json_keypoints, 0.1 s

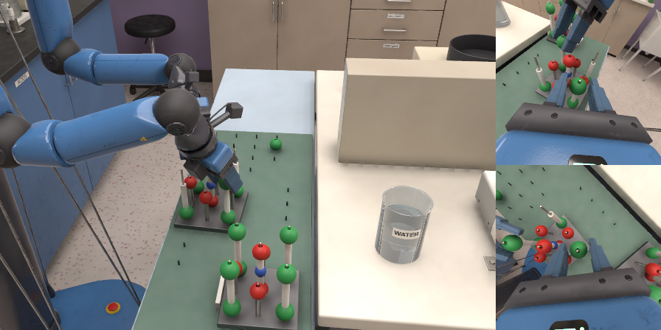R 557 -90 133, 23 41 -88, 87 -50 0, 41. L 467 3 134, 34 -82 -47, -92 -39 0, 41. Base. Camera 752 -860 714, -16 81 -57, 98 18 -2
{"right": {"points": [529.3, -138.4, 238.8, 530.6, -74.2, 132.8, 583.8, -104.9, 132.7]}, "left": {"points": [426.0, 100.7, 190.0, 438.8, -9.0, 134.0, 495.1, 14.5, 134.1]}, "base": [0.0, 0.0, 0.000]}

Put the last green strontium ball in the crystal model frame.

{"right": {"points": [528.3, -136.4, 255.4, 529.7, -72.2, 149.5, 583.0, -102.9, 149.4]}, "left": {"points": [422.2, 115.6, 198.7, 435.0, 5.9, 142.7, 491.3, 29.5, 142.8]}, "base": [0.0, 0.1, 0.000]}
